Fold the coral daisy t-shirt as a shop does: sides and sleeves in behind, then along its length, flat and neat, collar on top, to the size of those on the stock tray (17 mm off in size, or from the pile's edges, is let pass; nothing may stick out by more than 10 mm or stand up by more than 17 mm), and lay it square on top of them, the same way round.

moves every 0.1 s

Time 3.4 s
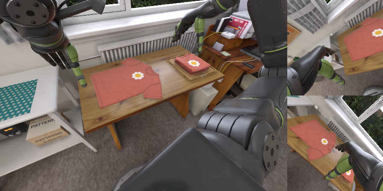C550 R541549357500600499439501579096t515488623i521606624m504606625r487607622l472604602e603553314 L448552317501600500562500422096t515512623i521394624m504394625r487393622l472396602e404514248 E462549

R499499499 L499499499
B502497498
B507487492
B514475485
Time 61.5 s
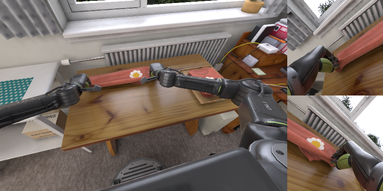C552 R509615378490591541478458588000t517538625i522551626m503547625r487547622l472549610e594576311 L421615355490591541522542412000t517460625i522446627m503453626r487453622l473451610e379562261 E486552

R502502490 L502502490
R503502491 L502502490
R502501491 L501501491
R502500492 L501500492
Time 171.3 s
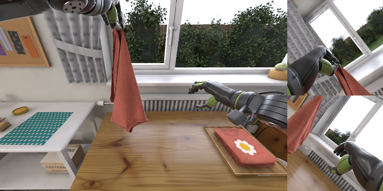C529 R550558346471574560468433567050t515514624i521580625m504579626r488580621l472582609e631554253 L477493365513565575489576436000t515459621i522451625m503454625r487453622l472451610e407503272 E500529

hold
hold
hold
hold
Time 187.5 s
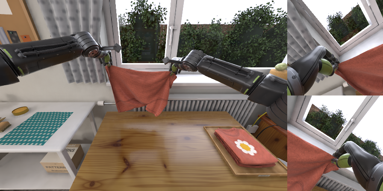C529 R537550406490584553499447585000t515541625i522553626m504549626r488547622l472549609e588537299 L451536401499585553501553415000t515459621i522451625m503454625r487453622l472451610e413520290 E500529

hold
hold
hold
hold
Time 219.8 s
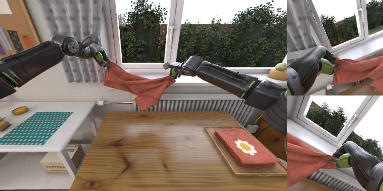C529 R538557408490586550499450586000t515542625i522553626m504549626r488547622l472549609e589540300 L449535402537582544501547412000t515460623i522449626m503455624r488453622l472451610e404532292 E500529

hold
hold
hold
hold
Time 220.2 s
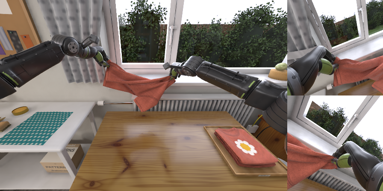C529 R538557407490586550499450586000t515542625i522553626m504549626r488547622l472549609e589540300 L449535402537582544501547412000t515460623i522449626m503455624r488453622l472451610e404532292 E500529

hold
hold
hold
hold
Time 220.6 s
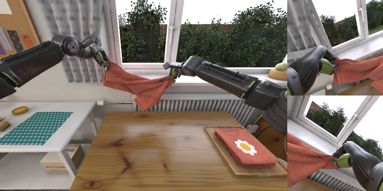C529 R538557407490586550499450586000t515542625i522553626m504549626r488547622l472549609e589540300 L449535402537582544501547412000t515460623i522449626m503455624r488453622l472451610e404532292 E500529

hold
R499503497499500500500 L499503496
R499508494 L499508494499500501500
R498511493499500499500 L498511493
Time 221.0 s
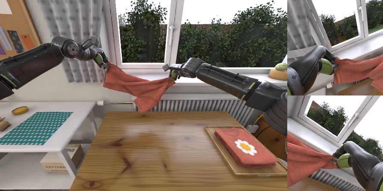C529 R538560406491587549499451587000t515542625i522553626m504549626r488547622l472549609e589541300 L449538400536582543501546411000t515460623i522449626m503455624r488453622l472451610e403533291 E500529

R498512492499499499500 L498512492499500501500
R498513490 L497515491498499501500e491501493
R498515489499499499500 L498517489
R498517488499499498500 L498517487499500501500
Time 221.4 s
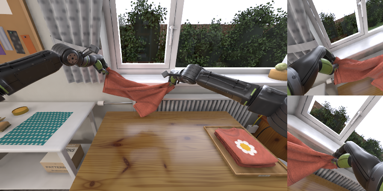C529 R537567402491587548497452587000t515542625i522553626m504549626r488547622l472549609e592543299 L448546396535584542501545410000t515460623i522449626m503455624r488453622l472451610e398534288 E500529

R497519486499498499500 L497519486498500501500
R496520484499498499500e508506497 L497521485498499501500
R497521483498499499500e508505496 L497522483498499502500
R497522481498499499500e509508496 L496523480498499502500
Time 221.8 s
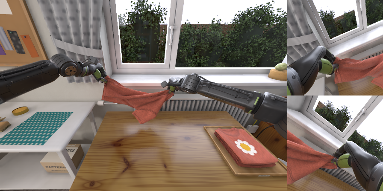C529 R535576395492588546494453588000t515542625i522553626m504549626r488547622l472549609e596546297 L446556390533586540501542409000t515460623i522449626m503455624r488453622l472451610e392536284 E500529

R497524478498498498500e510509495 L496525477497499502500
R496524475499498498500e510510495 L497526475497499503500
R496526474498498498500e511512494 L496527474497499503500
R496525473498498499500e510509494 L496527472498499503500
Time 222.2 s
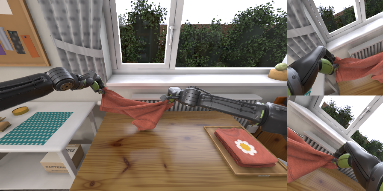C529 R534588385493590544490455589000t515542625i522553626m504549626r488547622l472549609e601551294 L444568379529588537501538408000t514460623i522449626m503455624r488453622l472451610e386539278 E500529

R496526471498498499500 L496529471497499503500
R496525471498498498500t506542474 L497527471497499502500
R496525471498498498500 L498526472497499502500
R497525472498498499500 L498526472497500503500
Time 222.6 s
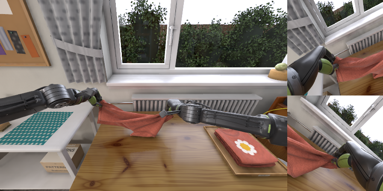C529 R532598374494591542487458590000t515542625i522553626m504549626r488547622l472549609e606555292 L443579368526590534502535406000t514460623i522449626m503455624r488453622l472451610e380544272 E500529

R497524473498497499500 L498526472496501503500e491507488
R497522474498497499500 L498524473496501503500e492505488
R497521474498497500500 L499522473496501503500e493506489
R498521474498498500500 L499522473496501503500e494506490
